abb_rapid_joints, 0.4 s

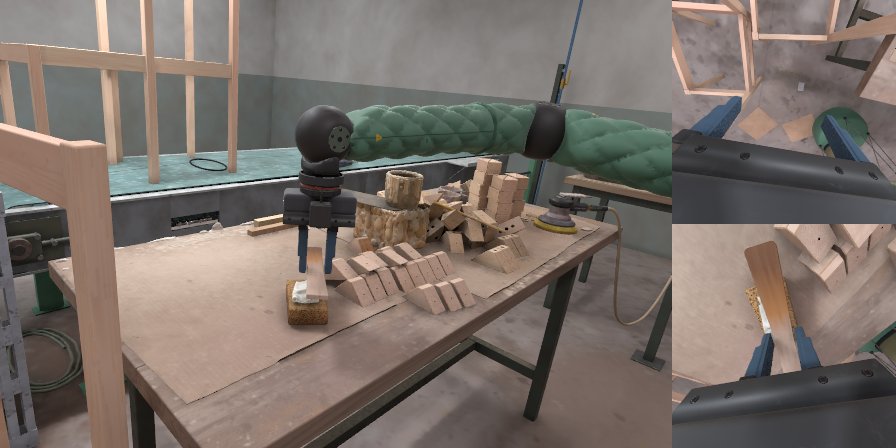R joints 98 7 -93 86 -82 88 -61, 745 221 837, -1 0 -100, -64 -77 0, 30. L joints -53 87 73 103 93 -110 11, 559 736 950, 0 0 -100, 0 -100 0, 110. Torso joints 448. Camera 260 684 1125, 66 -69 -31, -70 -71 8
T_ROB_R: MoveAbsJ [97.6,6.5,-93.5,86.2,-82.2,87.5,-60.6], vmax, fine, tool0;
T_ROB_R: g_MoveTo 30.2;
T_ROB_L: MoveAbsJ [-52.6,86.9,72.9,103.3,92.7,-109.7,11.1], vmax, fine, tool0;
T_ROB_L: g_MoveTo 110.0;
Set_torso [448.3];

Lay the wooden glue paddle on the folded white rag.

T_ROB_R: MoveAbsJ [95.6,5.8,-95.1,84.5,-84.7,85.6,-65.7], vmax, fine, tool0;
T_ROB_R: g_MoveTo 12.5;
T_ROB_L: MoveAbsJ [-52.6,86.8,72.8,103.4,92.6,-109.6,11.1], vmax, fine, tool0;
Set_torso [450.1];
